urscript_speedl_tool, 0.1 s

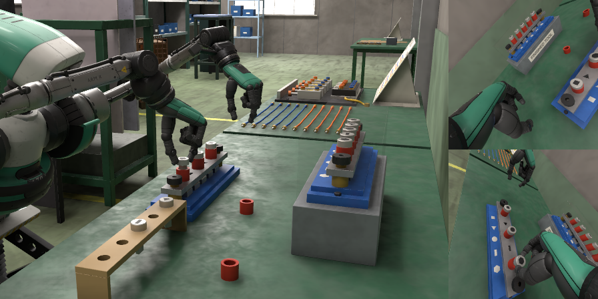R -84 303 1067, -1 100 0, 83 1 55, 11, tips 15 28 124, 15 63 125, 7 45 63, -10 43 56, -22 42 51. L 48 274 1345, 0 100 -1, -79 0 62, 22, tips 15 -21 124, 15 -73 125, 7 -43 74, -10 -40 66, -21 -39 60. Base. Camera 410, 0 26 97, 100 0 0

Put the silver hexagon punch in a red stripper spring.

speedl(in_tool([0.004, -0.003, 0.021, 0.00, 0.00, 0.00]), a=5) # right
rq_move(255) # right
set_thumb([0.000, 0.000, 0.000]) # right
set_index([0.000, 0.000, 0.000]) # right
set_middle([0.000, 0.000, 0.000]) # right
set_ring([0.000, 0.000, 0.000]) # right
set_little([0.000, 0.000, 0.000]) # right
speedl(in_tool([0.000, 0.000, 0.000, 0.00, 0.00, 0.00]), a=5) # left
rq_move(196) # left
set_thumb([0.000, 0.000, 0.000]) # left
set_index([0.000, 0.000, 0.000]) # left
set_middle([0.000, 0.000, 0.000]) # left
set_ring([0.000, 0.000, 0.000]) # left
set_little([0.000, 0.000, 0.000]) # left
set_base([0.000, 0.000, 0.00])
